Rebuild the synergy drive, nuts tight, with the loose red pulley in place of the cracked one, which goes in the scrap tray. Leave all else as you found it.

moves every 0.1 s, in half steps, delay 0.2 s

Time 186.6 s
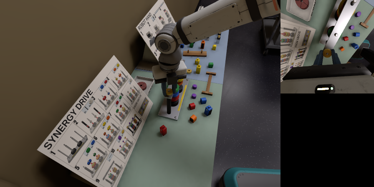C547 R510620362499600500600501494027e584522321

R499500497500622500500
R499500497500624500500
R499500497500624500500
R499500497500620500500
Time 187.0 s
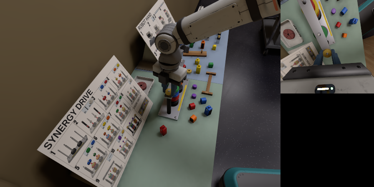C547 R510620362499600500562501422027e584522321

R499500497500602500500
R499500497500580500500
R499500497500546500500
R499500497500520500500
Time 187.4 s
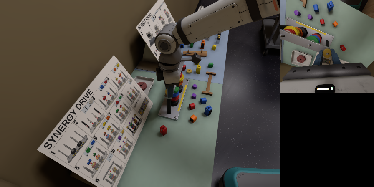C547 R510620361499600500497500400027e584522321

hold
hold
R499500497500500500510
hold
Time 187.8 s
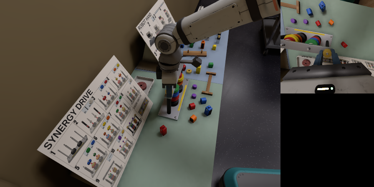C547 R510620361499600500488500401027e584522321

hold
hold
R501498503500496500500
R500498500500472500500
